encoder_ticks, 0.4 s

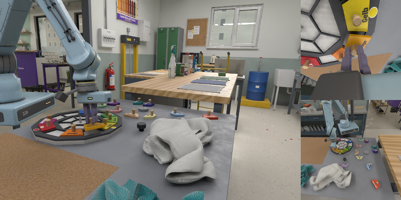R joints 33 41 11 106 -30 32 -88, 528 -237 60, 8 -10 -99, 95 -29 11, 14. Torso joints 531. Base. Camera 734 -825 268, -2 97 -23, 100 3 3
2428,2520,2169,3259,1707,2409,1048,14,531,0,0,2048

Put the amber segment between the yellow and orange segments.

2429,2524,2169,3259,1705,2404,1047,10,531,0,0,2048
